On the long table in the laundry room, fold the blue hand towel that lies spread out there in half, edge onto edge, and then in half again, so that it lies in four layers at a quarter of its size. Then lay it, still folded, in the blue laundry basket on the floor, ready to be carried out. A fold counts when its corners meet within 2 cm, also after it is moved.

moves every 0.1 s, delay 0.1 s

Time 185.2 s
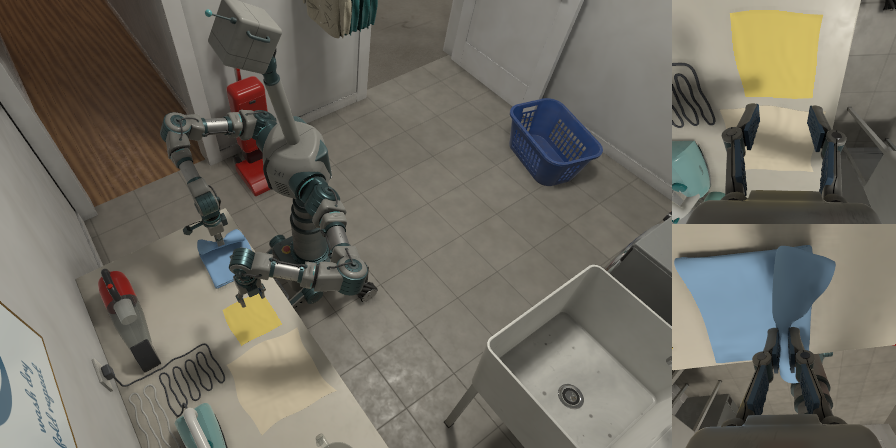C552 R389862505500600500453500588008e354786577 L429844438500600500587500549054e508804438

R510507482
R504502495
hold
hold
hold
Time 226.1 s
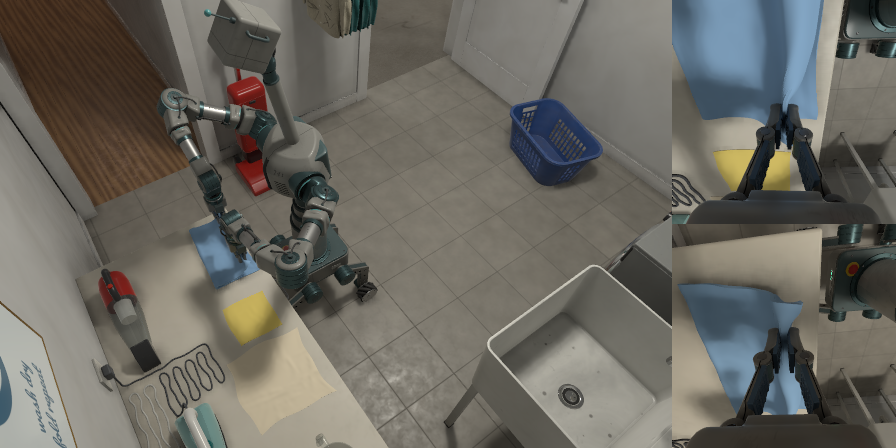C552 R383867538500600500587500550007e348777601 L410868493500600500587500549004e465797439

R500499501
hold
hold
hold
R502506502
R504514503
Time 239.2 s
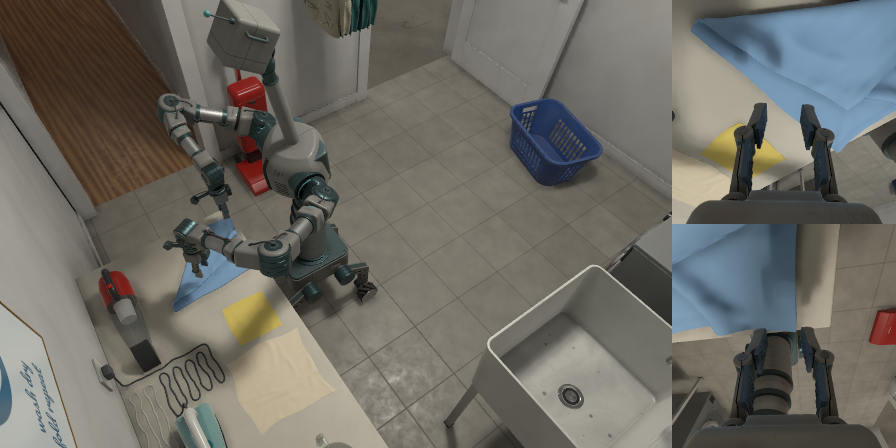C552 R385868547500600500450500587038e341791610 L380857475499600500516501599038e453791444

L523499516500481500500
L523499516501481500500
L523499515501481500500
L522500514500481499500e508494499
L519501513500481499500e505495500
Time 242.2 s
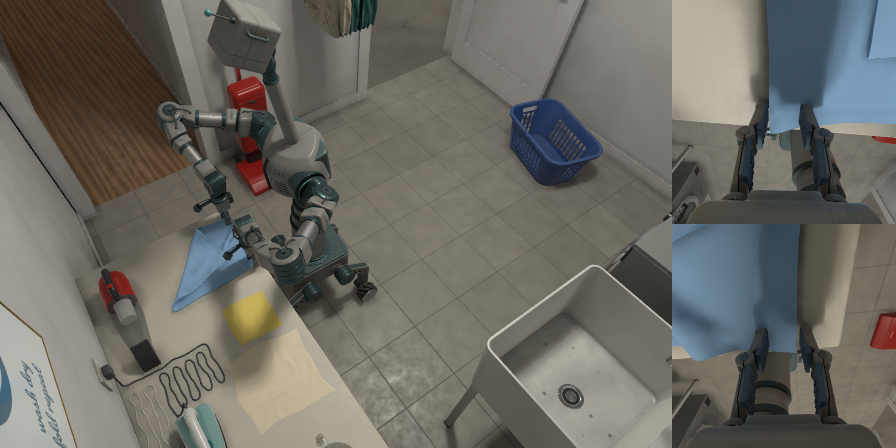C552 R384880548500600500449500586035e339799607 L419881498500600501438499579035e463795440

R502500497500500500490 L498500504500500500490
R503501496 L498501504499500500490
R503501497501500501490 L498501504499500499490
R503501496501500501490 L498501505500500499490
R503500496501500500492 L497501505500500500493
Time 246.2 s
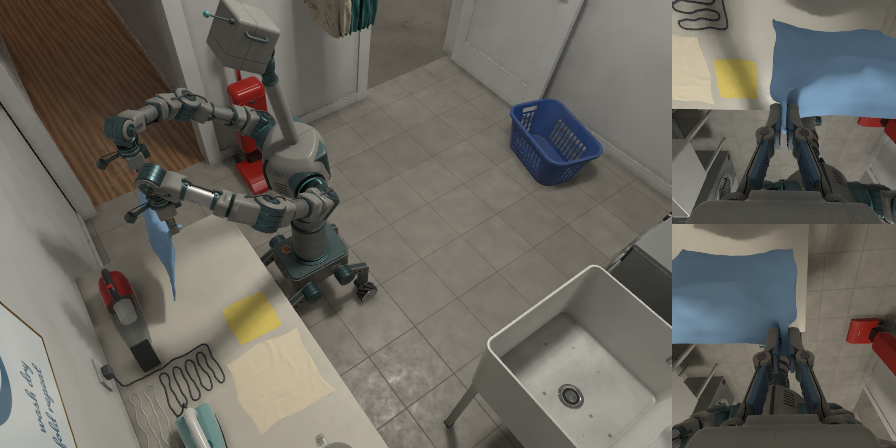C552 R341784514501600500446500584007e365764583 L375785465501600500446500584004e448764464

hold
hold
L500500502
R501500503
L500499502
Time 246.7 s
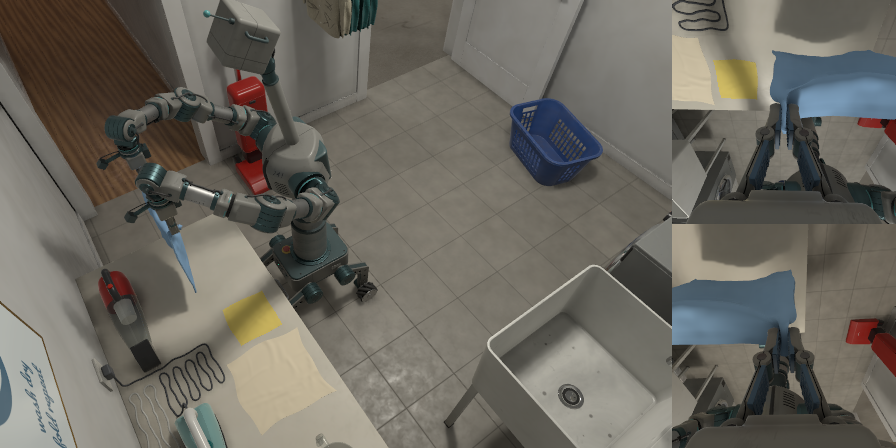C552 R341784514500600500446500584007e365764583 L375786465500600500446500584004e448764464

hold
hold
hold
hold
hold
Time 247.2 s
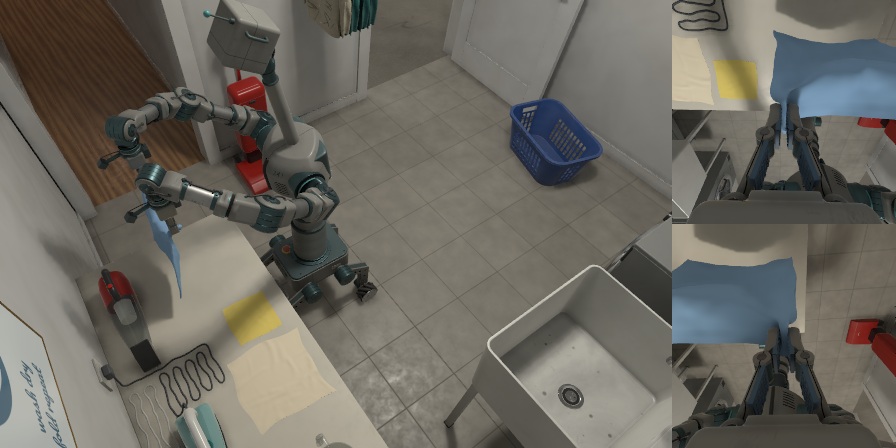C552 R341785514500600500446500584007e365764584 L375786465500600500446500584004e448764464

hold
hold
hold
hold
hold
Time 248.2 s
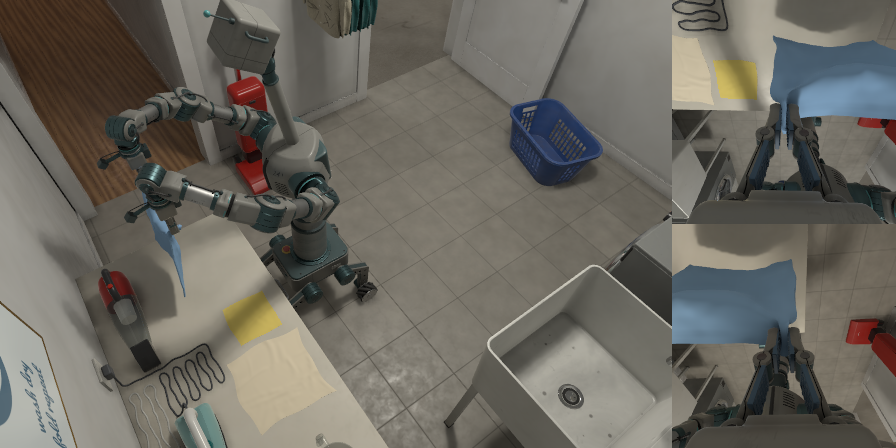C552 R342785514500600500446500584007e365764584 L375786465500600500446500584004e448764464

hold
hold
hold
hold
hold
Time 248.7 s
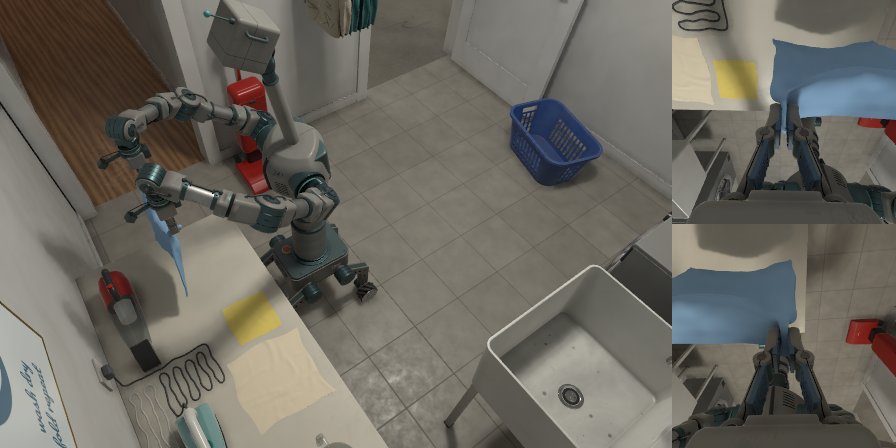C552 R342785514500600500446500584007e365764584 L375786465500600500446500584004e448764464

hold
hold
hold
hold
hold
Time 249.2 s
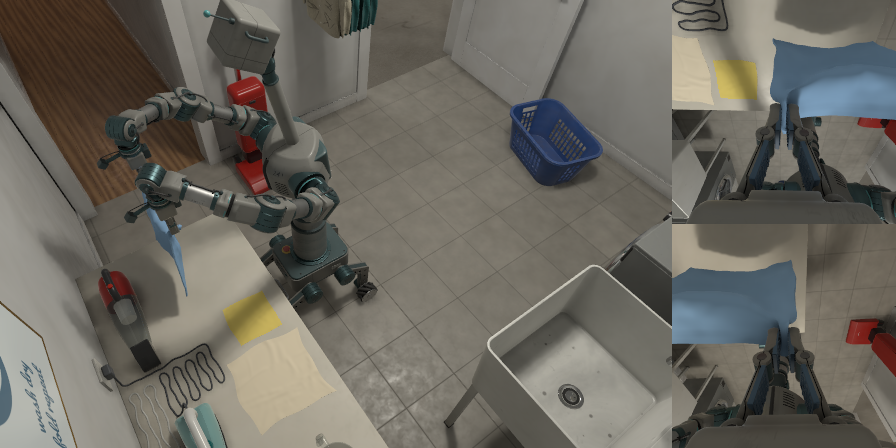C552 R341785514500600500446500584007e365764584 L375786465500600500446500584004e448764464

hold
hold
hold
hold
hold
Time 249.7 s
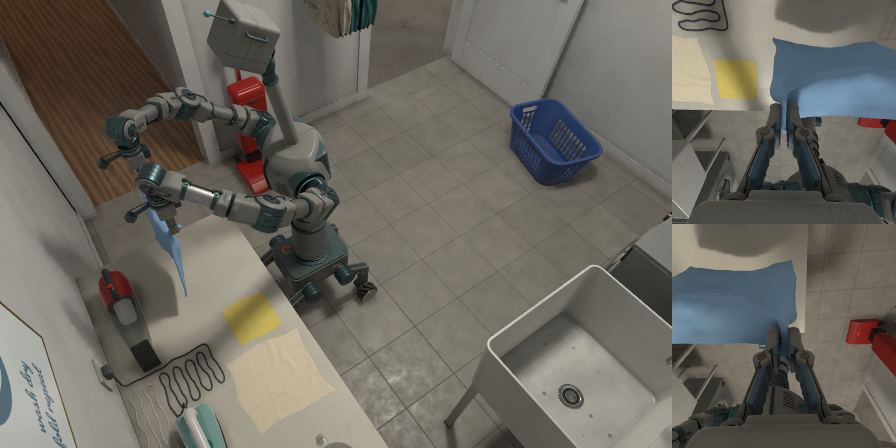C552 R341785514500600500446500584007e365764584 L375786465500600500446500584004e448764464

hold
hold
hold
hold
R489500494496501505500 L489500494496501505500
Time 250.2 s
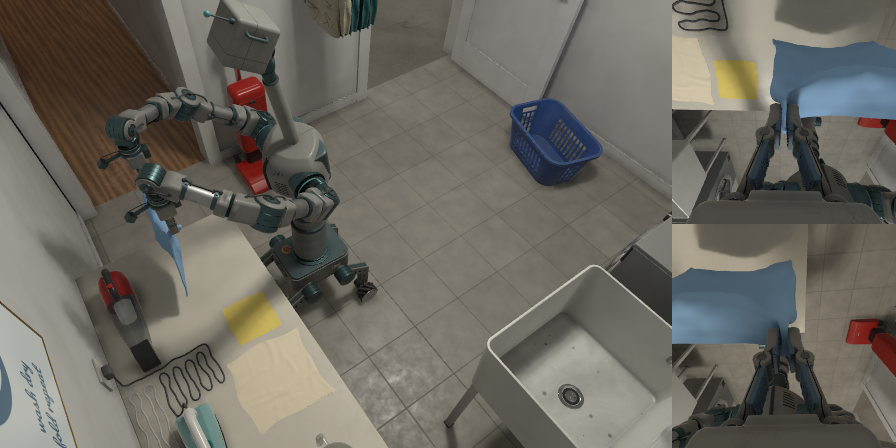C552 R341785514500600500446500584007e365764584 L375786465500600500446500584004e448764464

R477502486493501511500 L477502485493501511500
R470507482491500514500 L471505481491500514500
R470511482490500515500 L470509480490500515500
R473519485492500512500 L473518483491500512500e498509493
R479527488494500509500 L478527487494501509500e498511491
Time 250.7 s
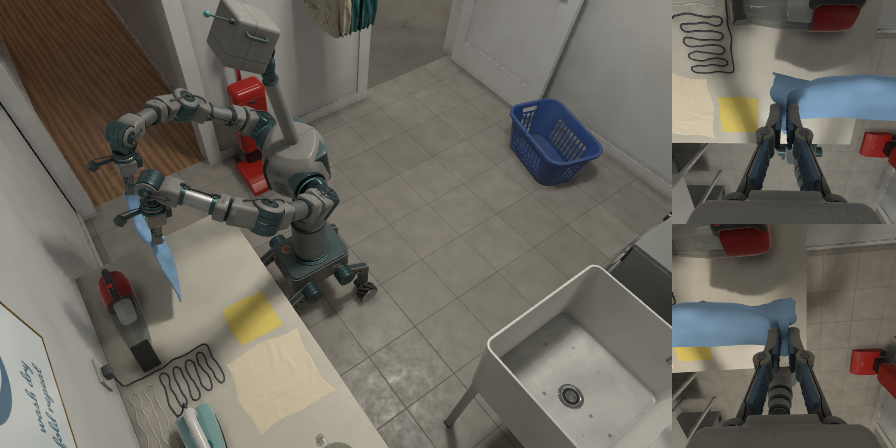C552 R329789506480597487447501585007e363765584 L362790457481597487446501584004e447766463

R489534494 L488533493
R500538501 L500537500
R511536508500500498500e487508514 L511537507501500499500
R518534513502500496500 L518534512502500496500
R522531515503500495500 L522532515503500495500
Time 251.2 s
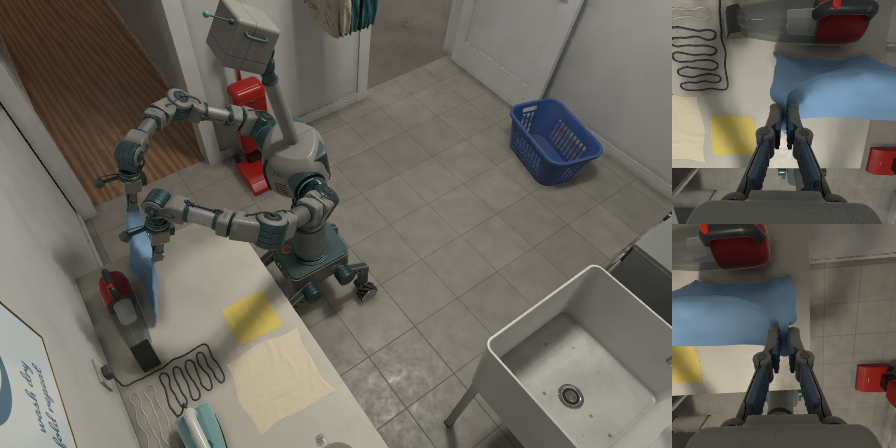C552 R327808505477596485447501585007e356770590 L360809455477596484446501584004e450772456

R523532516503500495500 L523531515504500495500e509510489
R523531516503500494500 L523531515504500494500e509510490
R524529516504500494500 L524530516504500494500e506510491
R525529517504500494500 L524530517504500494500e506511491
R525529517504500494500 L525529517504500494500e505511492
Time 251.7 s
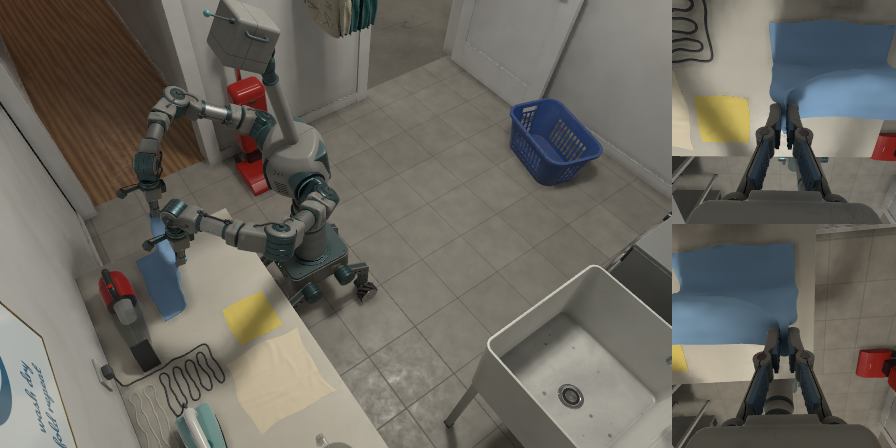C552 R339825513486599491447500585007e352773597 L372826463486599490446500584004e457777449

R525529516504500494500 L525529517504500494500e506511492
R525529516503500494500 L525529516504500494500
R525529517503500495500 L525529516503500495500
R524528517502500496500 L524528516502501496500
R524528517502500497500 L524528516
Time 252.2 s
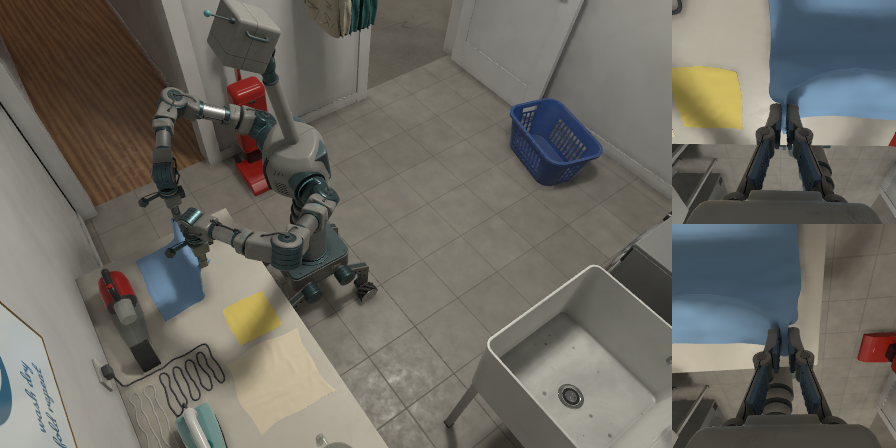C552 R352842521495600497447500585007e348778602 L385843472495600496446500584004e462782445

R525529516e496508502 L525529516501500498500e506510494
R525528516501500498500e497507502 L525528516502500498500e506509494
R525527517501500498500e496508501 L525528517502500498500e505510495
R525527517501500498500e496509499 L525528516501500498500
R525528517501500498500 L525528517501500498500
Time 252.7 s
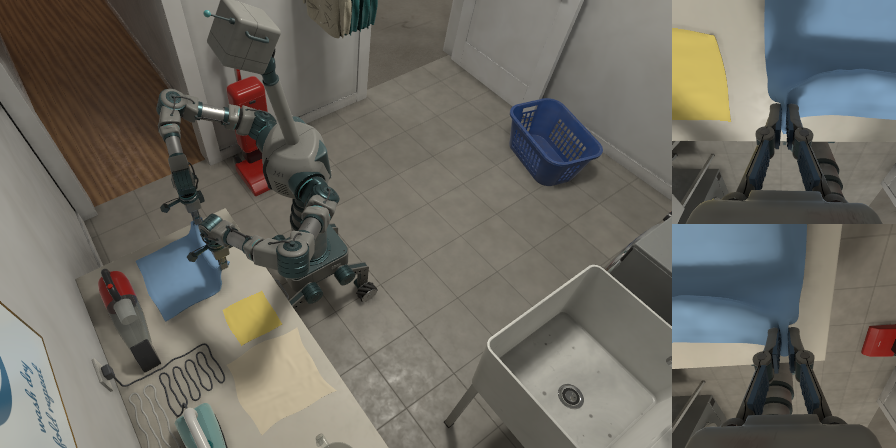C552 R365858529498600499447500585007e346782604 L398859480498600499446500584004e467788441

R526527517 L525526517
R527526518 L526526517
R528524518 L527525518
R528522518 L528523519
R526518517e500503492 L526518517501500499500
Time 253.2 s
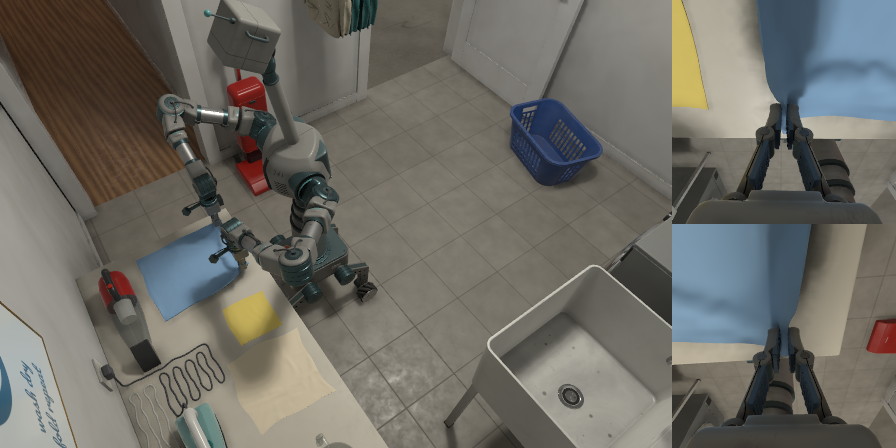C552 R379873538499600500447500585007e344786602 L412874489500600500446500584004e469794439

R522512514 L521512514501500498500
R513505509 L513505509
R504501504
hold
hold
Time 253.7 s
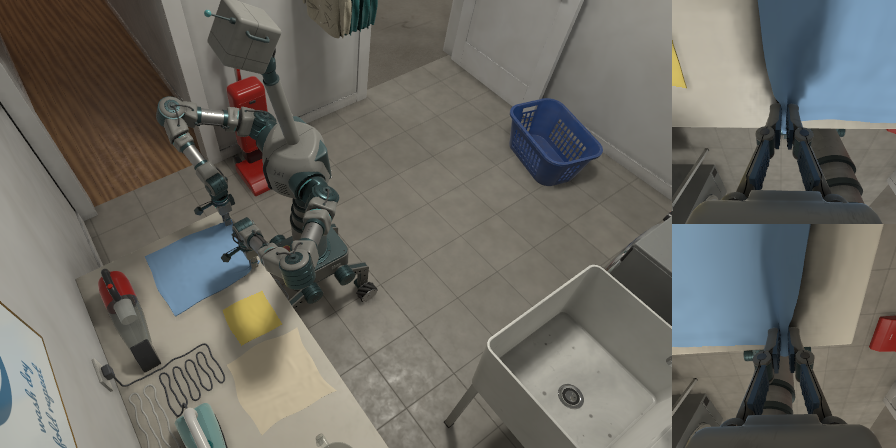C552 R387878543500600499447500585007e344787599 L420879493501600501446500584004e469797438

hold
hold
hold
R500498500
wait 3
R500499502500499500514 L501499500500500500517
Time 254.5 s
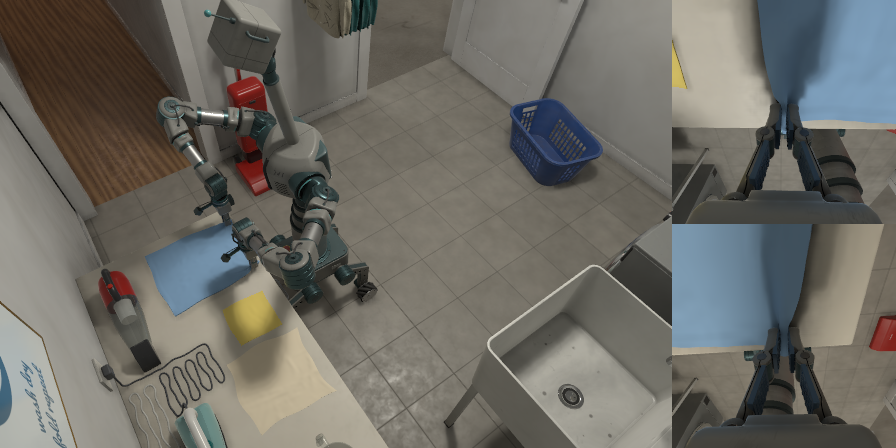C552 R386877542500600500447500585007e344787599 L419879493501600501446500584004e469797438

R499499504501499500537 L502499498500500500540
R497500508 L504499494e509499498
R494500512500500500535 L507498490500500500533
R491499517 L510498486500500499500
R489498519 L512497483
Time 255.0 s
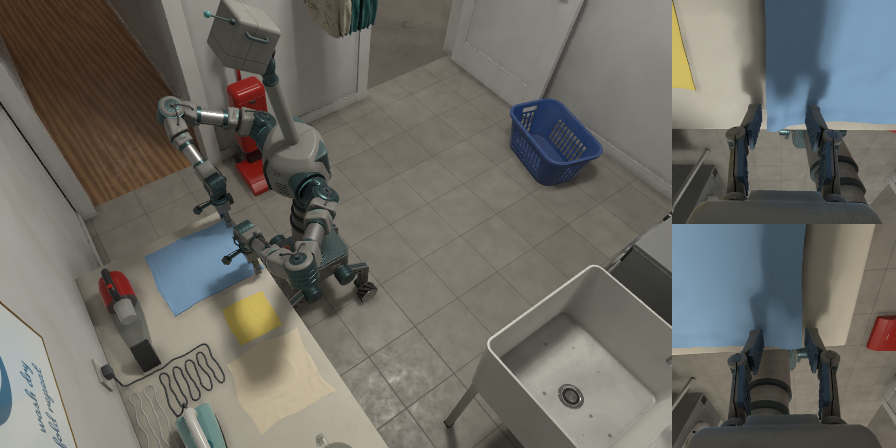C552 R385878545500600500446500584055e343787602 L421879490501600501446500584055e473797437

R489495519 L512494483
R489489516e499495525 L510489485
R490479505e503489516 L500480491499500501500
R491471493e505487506 L489471497498500502500
R490470481e505489495 L478470501
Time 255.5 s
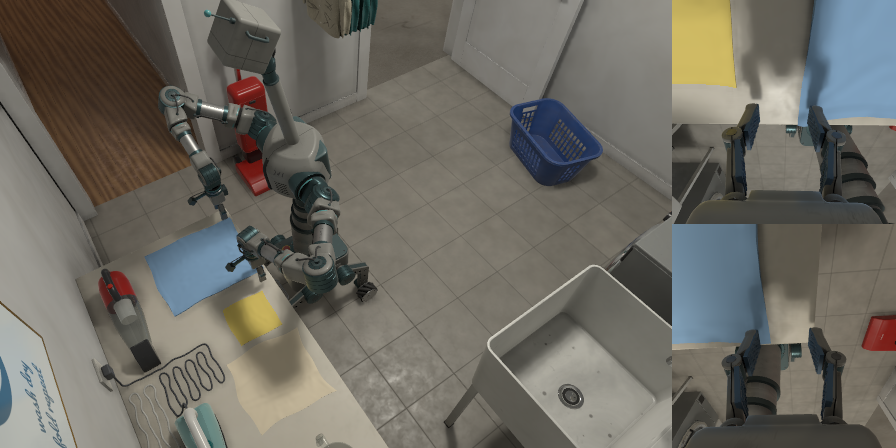C552 R379873552500600500446500584055e343785615 L425874482501600501446500584054e486798436

R489474476e504493488 L473474502
R493484483e502496490 L481484502
Re500500496 L493493501
hold
hold
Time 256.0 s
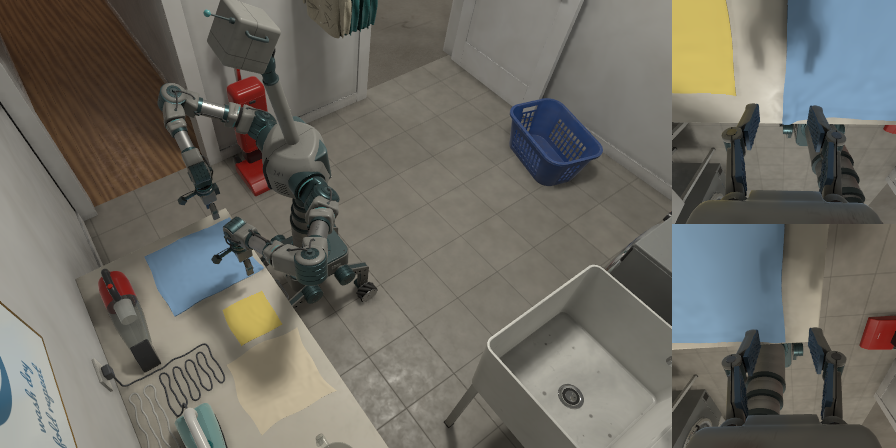C552 R375863544500600501446500584055e345781612 L416864482500600500446500584054e480792438

hold
hold
R491500493500508500500 L489499496500508500500
R481500485500516500497 L478499491500516500497
R476501481500519500500e500502488 L472500488500519500500
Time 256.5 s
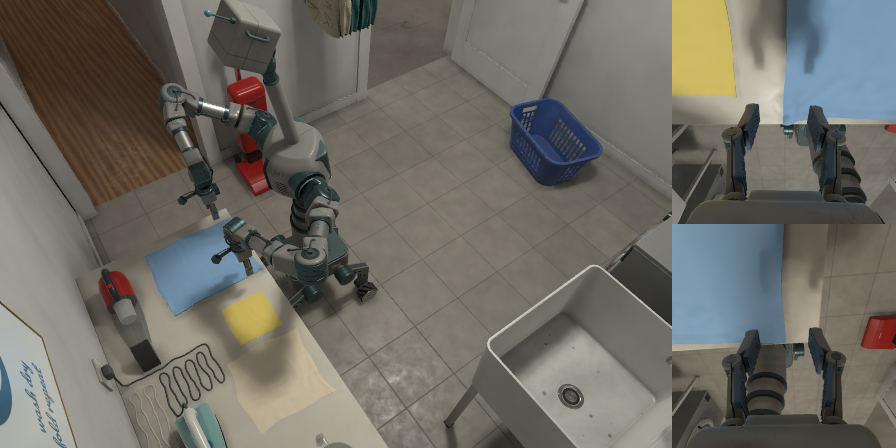C552 R374863543500600500450500586055e345782612 L414864481500600500450500587054e479792438

R476500481500520500500e501501487 L472499487500519500496
R478499481499520501500e501502486 L473498488500520501500
R478500481499519501497e500504486 L473499489499520501500
R477500481500519501500 L473499488499519501500
R477500482500520500500 L473499488499519501496
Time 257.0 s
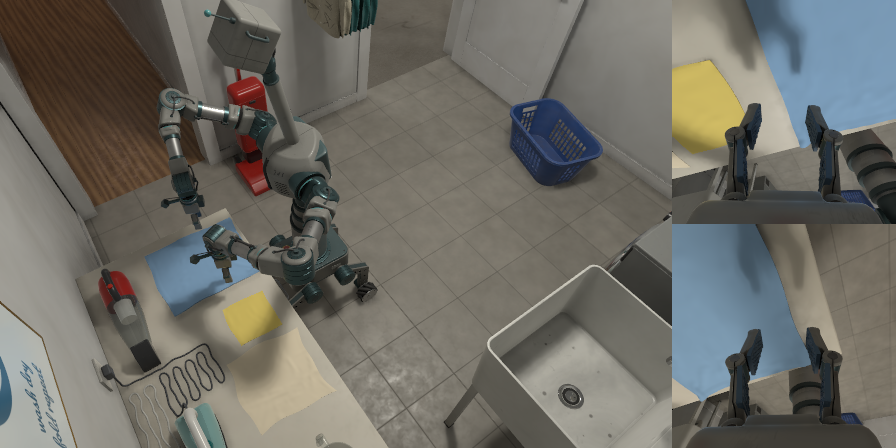C552 R361864532500600500484500599049e345782605 L399864474500600500484500599050e469793439

R478500481499519500500 L473499488500520501500
R478500481499519501496 L473499489500520500500e477503506
R477500481500519501500 L472499489499519501500e476503507
R477500482500520501500 L472499488499519501497e477504507
R478500482499520501500 L473499488499520501500
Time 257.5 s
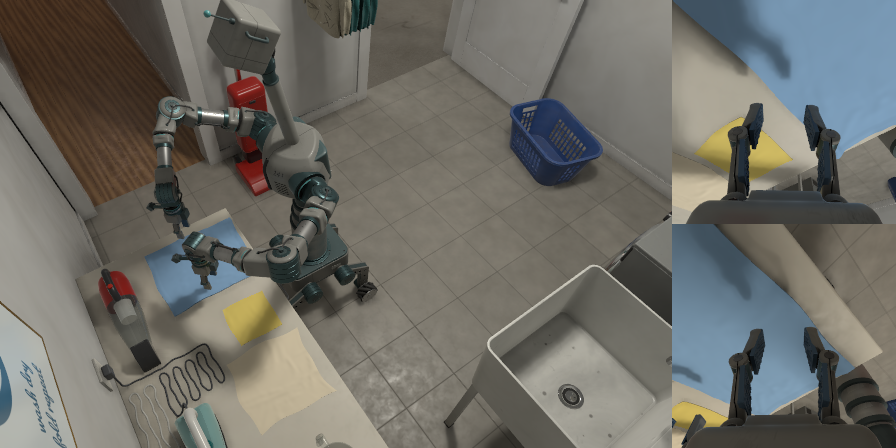C552 R349865521501600501520499598045e345785597 L384865467501600501520499598046e458794441

R478500482499519501497e503508479 L474498489499520501500
R479500483499519500500e504507479 L476499490499519501500
R481500484499519501500 L478500490500519501497
R484501487500520501500 L481501491500520500500
R484502487500519501500 L481501491499520500500
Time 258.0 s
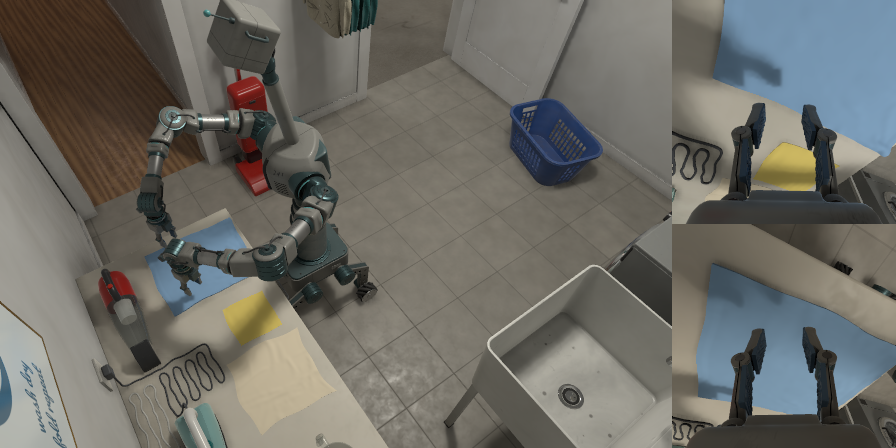C552 R337865511501600500554500584042e347788587 L370865461500600501554499584040e448797445

R476506482500518501500 L473506487499518501500
R468512477499517501500 L465511482499517501500
R468516478499516500500 L467515481499516501500
R475516483499515500500 L474515484499515501500e471518517
R487508492500509501500 L486508492499509501500e482511512
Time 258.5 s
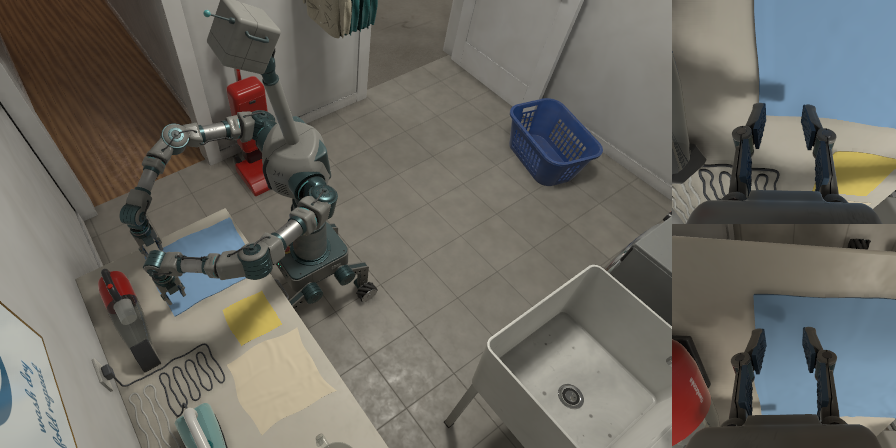C552 R323871500501600500579499562042e351799574 L355870452501600501579499562040e435805451

Le491505506
L501497501
R501498502499500501500
L501499501500500500500
hold
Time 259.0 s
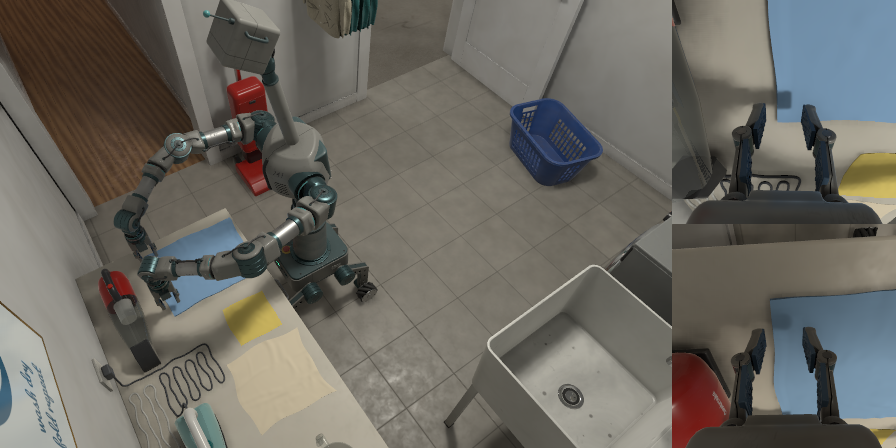C552 R319873498500600500584500555042e352803570 L351873450500600500583500555040e432807453

R501499502
hold
hold
L501497501
R501498503
L501497502
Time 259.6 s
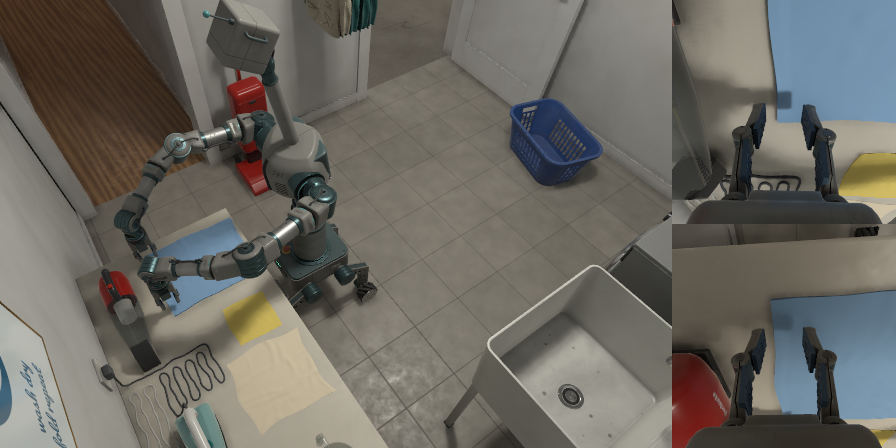C552 R319873498500600500583500555042e352803570 L351873450500600500583500555040e432807453

R501498502
hold
hold
R501503502 L503503501
R502511504500499500500 L506511501500499500500
R502516504 L507517501
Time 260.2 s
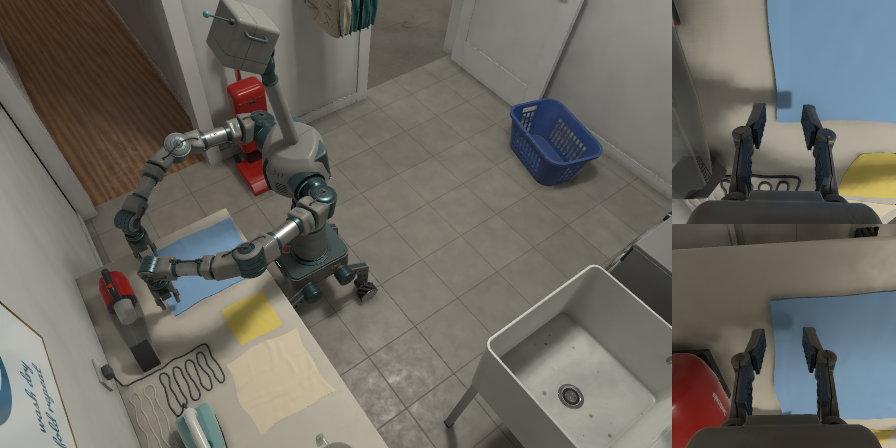C552 R319874498500600500583500555042e352803570 L352873450500600500583500555040e432807453

R502516503500499500500 L506517501
R501511502 L504512501499500500500
R501505502 L502505501
R501503502500500500497 L501502502
R501503502500500500497 L500503502
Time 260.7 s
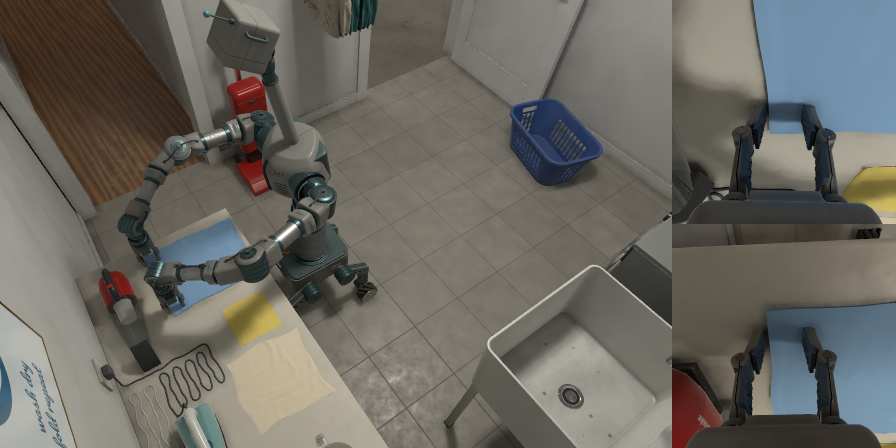C552 R320880498500600500583500556042e351806570 L354881450500600500583500556040e433810451

R501502502
hold
R501501502500500500494 L501502502500500500491
R503501503 L503501503
R504502504499500501490 L504501504500499501490
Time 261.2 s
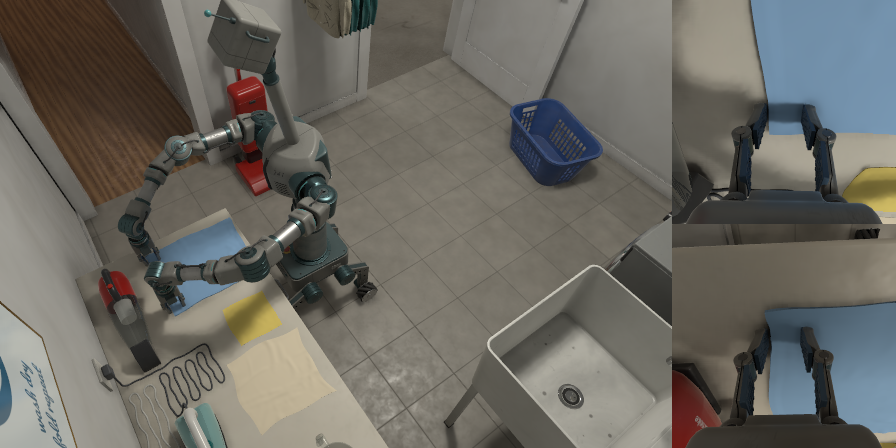C552 R320880499501600501583499556033e351807570 L354881450500600500583500556040e433811451

R505501505 L504502504500499501490
R504501505500500500490 L505501504500500500490
R504501504500500500490 L505501504500500500490
R504501504500500500491 L505501504500500500490
R506501505500500500493 L505501504499500500493
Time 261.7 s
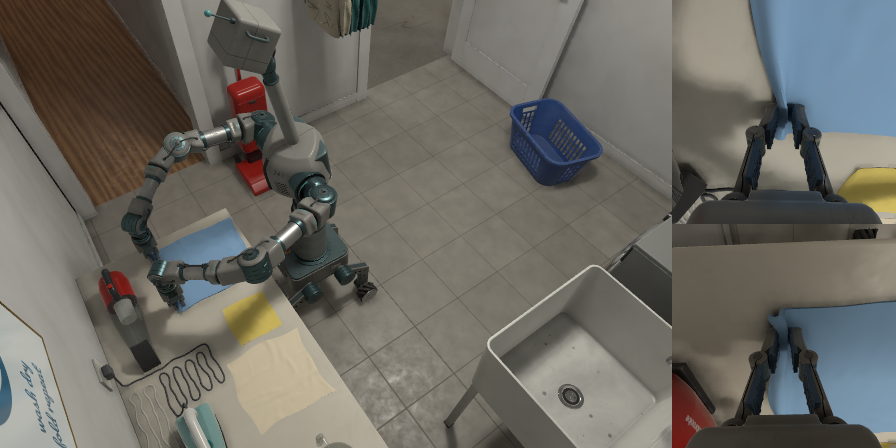C552 R323880500500600500582500557013e350804573 L357881452500600500583500557014e435810450

R505501505 L505502503499500500494
hold
hold
hold
R511490508 L511491507
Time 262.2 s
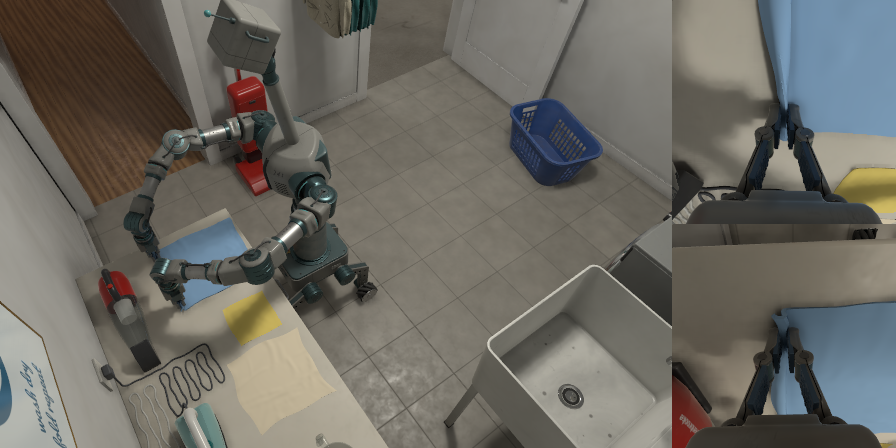C552 R324880501500600500582500557006e349803574 L358881453499600499583501556006e437810449

R521478515 L521479514
R530466520 L529467519500500500490
R535461523 L535462522e525479490
R539463525500501500500 L538464524501501499500e527478491
R541468527501502500490 L540469526
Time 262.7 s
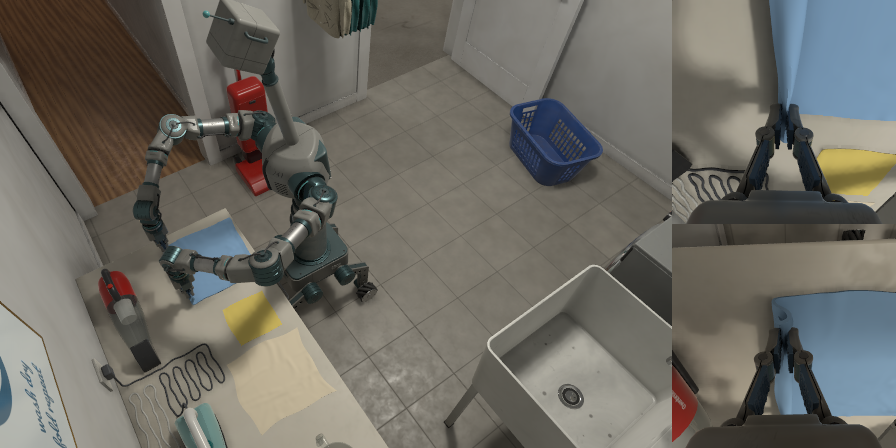C552 R335869508500600500582500557005e348790584 L369870459499600499583501556004e447802444

R543476528501502499500 L543476528501502499500
R545482529501502499500e506477520 L544482528
R547492530501502499500e506480517 L546492529501502499500e527495494
R547501530501502499500e505485513 L546500529e524497495
R542507528500502499500e504490509 L542506527500502499500e519501495
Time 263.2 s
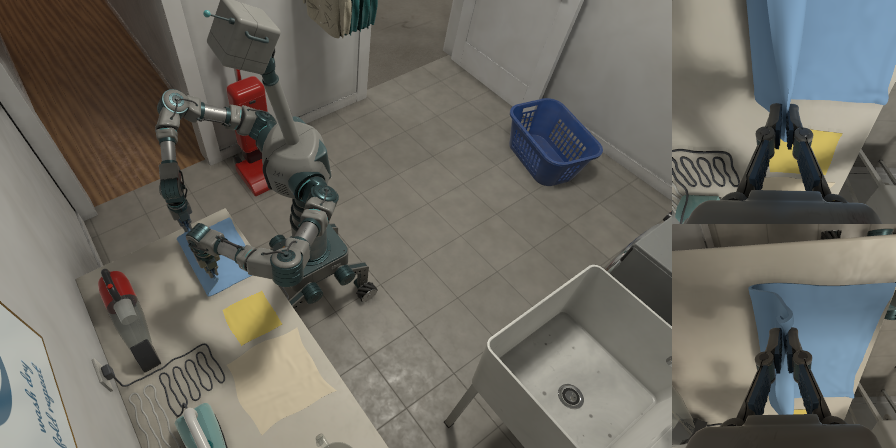C552 R358858522499600500584501554004e351775597 L391860473499600500584501554004e463796439

R535510524500502499500 L535509523e513504496
R521507515 L521506514501501499500
hold
hold
R500499501 L500499501
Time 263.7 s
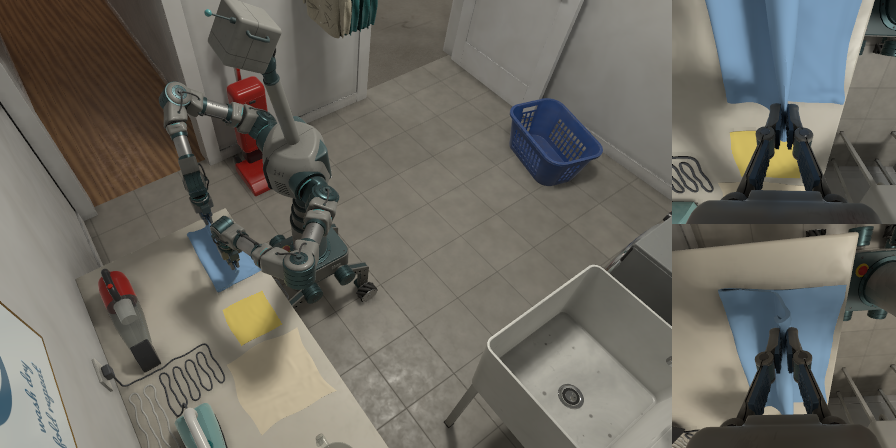C552 R373862532500600500585500553004e353771600 L406863482500600501585500553004e471797437

hold
hold
R507500505 L509499508
R513503509 L517500513499500500500
R516510511 L519507514
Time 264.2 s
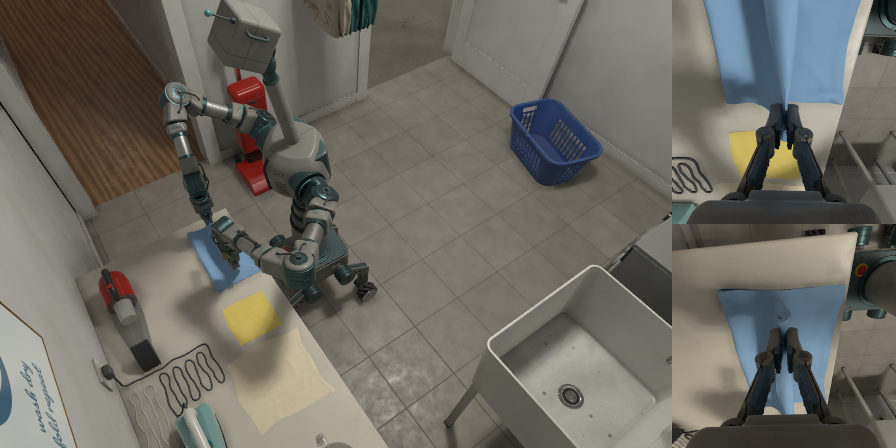C552 R374862532500600500585500553004e353770600 L407863483500600501585500552004e471797437

R516517511 L516516511
R514522510 L512523509
R513522510 L510524507
R514519510 L510521507e497507499
R513516509 L510517507e497505499
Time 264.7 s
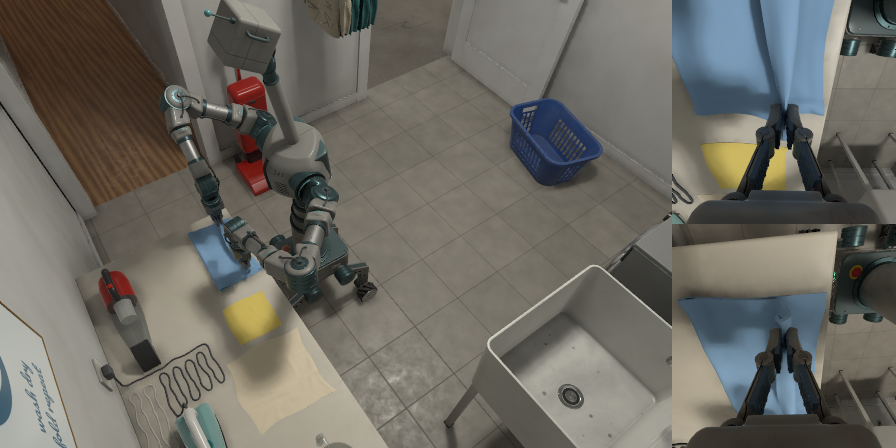C552 R381872537500600500585500553004e353772597 L414873488500600500585500553004e472801436

R508509506 L506508505e499505500
L502502503
hold
hold
hold
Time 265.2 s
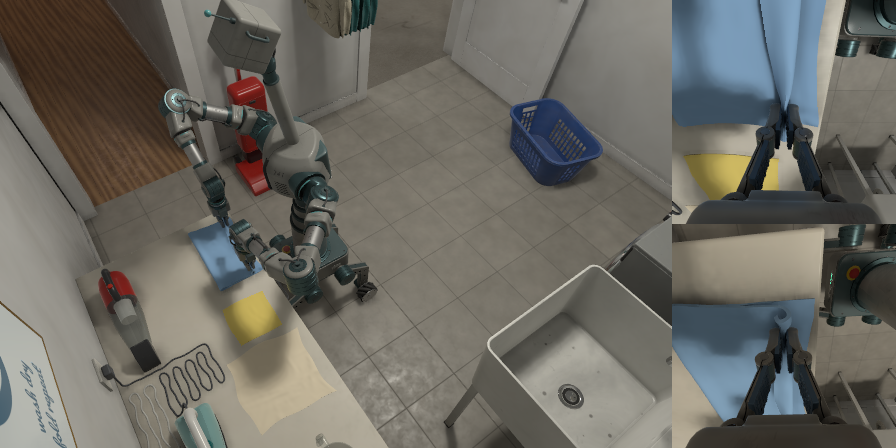C552 R385877539500600500585500553004e353773594 L417877490500600500585500553004e472803436

hold
hold
R500499501 L500499500
R499499500
hold
hold
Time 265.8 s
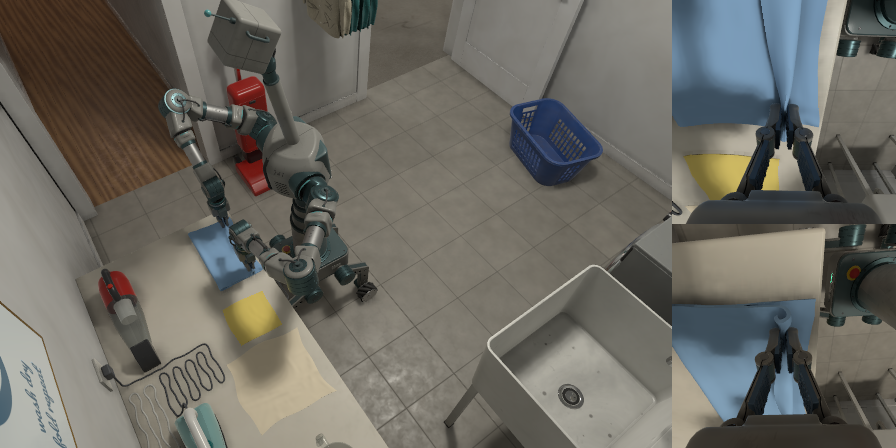C552 R384877539500600500585500553004e353773594 L417878490500600500585500553004e472803436

R501498502
R501498501
R501499498500501501500 L501499498
R501499498501501501518 L501499498500501500518
R502499499500500500500 L502499499
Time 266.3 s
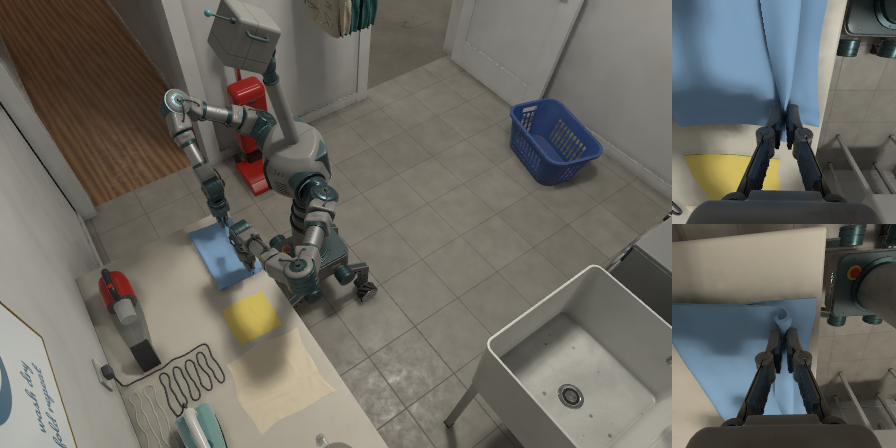C552 R384877539500600500585500552004e353773593 L417878489500600500585500553004e472803436

R505499503500500500536 L505498503500500500540
R509499507 L509499507500500499500
R514499510500500500518 L513498510501500497540
R518499512e505494496 L517497512504500493540
R519497513e507492496 L518493512505500491534
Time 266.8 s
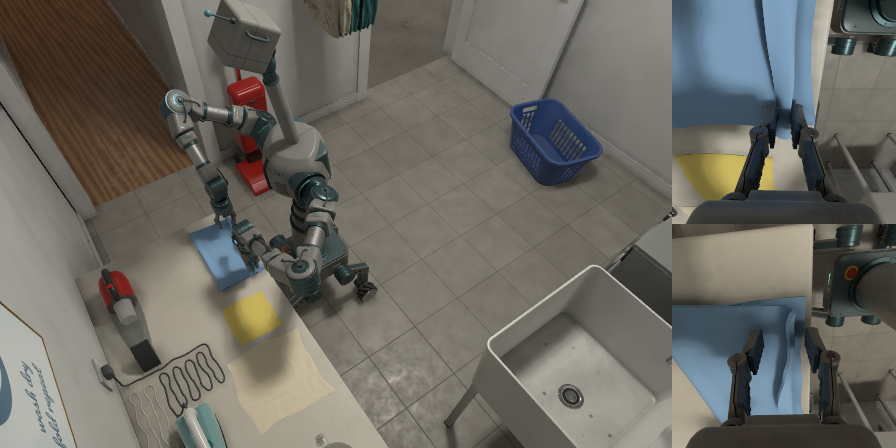C552 R388877540499600501585500552053e354772592 L420878491502600501585498552021e473803436

R518492512 L518489511505500491500
R512484508 L512482508504500494500
R503475503 L502474503501500499500
R494471497 L494471498498500503500e504486503
R488473494 L489475495496500506500e504485503
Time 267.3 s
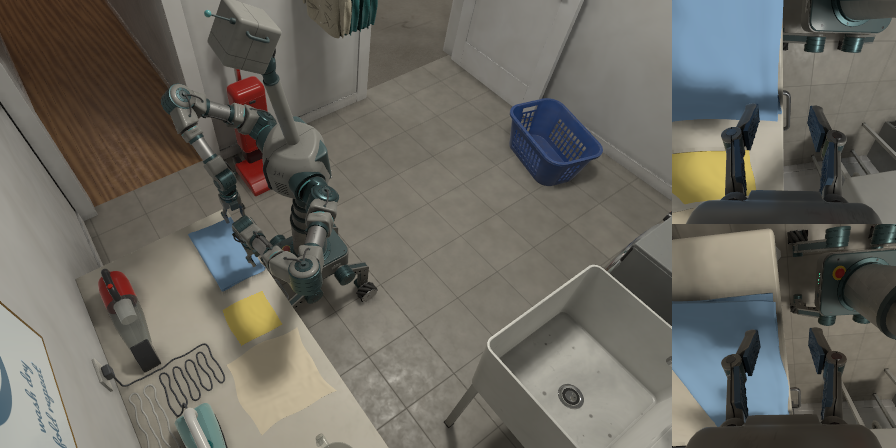C552 R395871544499600500585500552055e358766594 L427871495513599508584485552055e475801436

R489481494 L489483495496500506500
R495491497
L499497500499500501500
R500499501
hold
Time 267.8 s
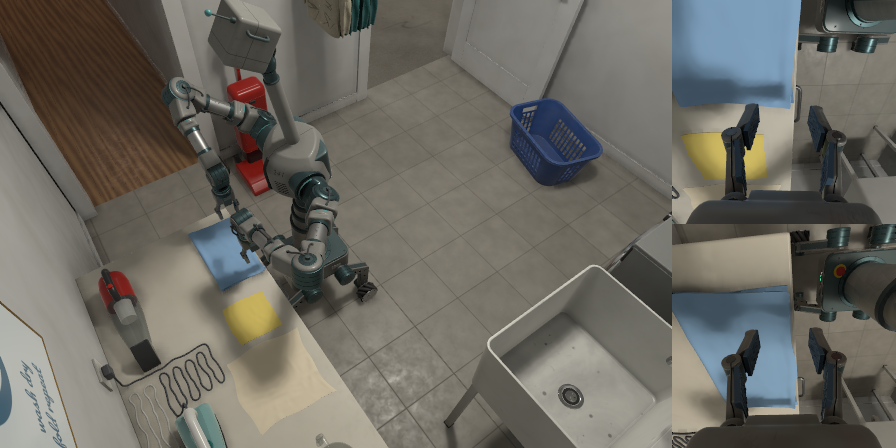C552 R391863542500600501585500552055e357765599 L423863493506600503585494552055e477796437

R499499501499496500500 L500496496
R497498501499488500500 L501490486
R495497501500482500500 L502486478
R495497500500480500500 L503485476499499501500
R495497500500480500500e494508503 L502485476
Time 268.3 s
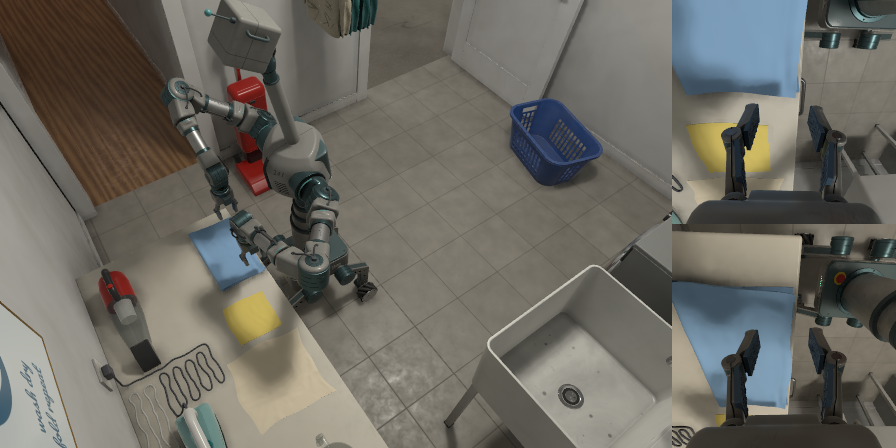C552 R390862542500600500576500564055e355767601 L424860487505600503585494552055e483797436

R494497500500480500500e494507504 L502485476
R494497500500481500500e494508503 L502485476499500500500
R494498501500481500500e494508503 L502486476499499501500
R495499501499480500500e494508504 L502487477
R495499501499480500500 L503487477
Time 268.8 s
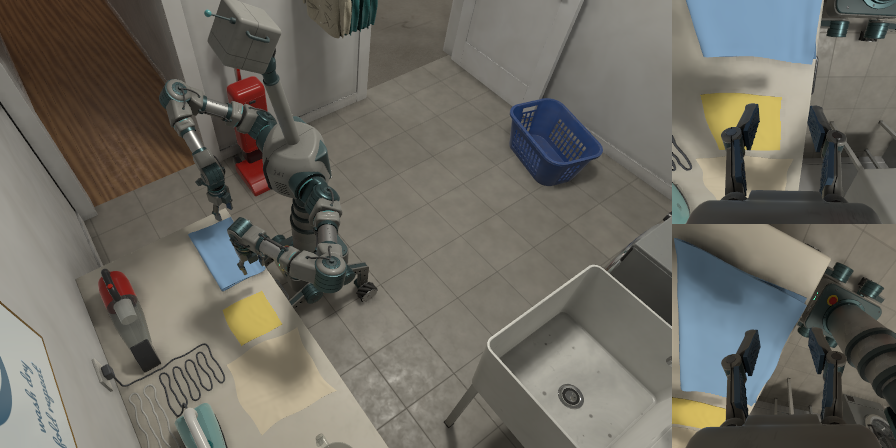C552 R386862541499600500548500588055e352770603 L425853474503600503584496553055e494799436

R495499501500480500500 L503488477499500500500
R495500500500480500500 L503490477498500501500
R495501500500481500497 L504491478
R494501500500481500500 L504492478499499500500
R494501501500480500500e495508502 L504493478
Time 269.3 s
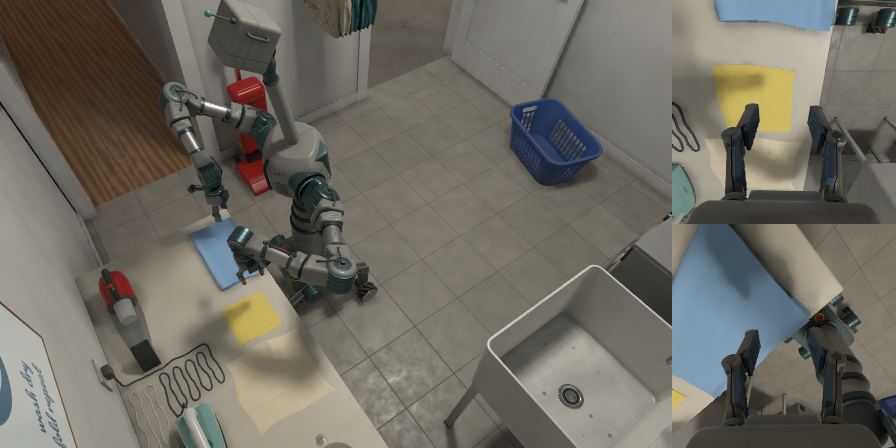C552 R384862541499600500513500599052e349775605 L426848461502600501584497554055e501802437

R494502501500480500500e496507501 L505494478499499501500
R495503501500481500496e495508501 L505494479
R495503501499481500500e495510501 L506494479
R495503500499480500500e495509501 L505495479
R494503500500480500500e496509499 L505496479499499501500
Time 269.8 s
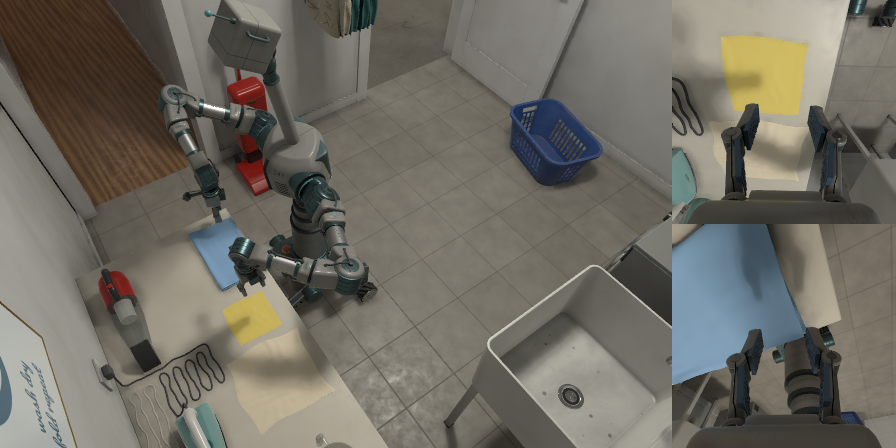C552 R380864541500600500477500597048e346779607 L429845448501600501584498555055e506804437

R495503501500481500496e496509500 L505496479
R495504501500481500500e496509500 L506495479
R496502501500485500500 L504495484498500500500
hold
R500499501 L501498500
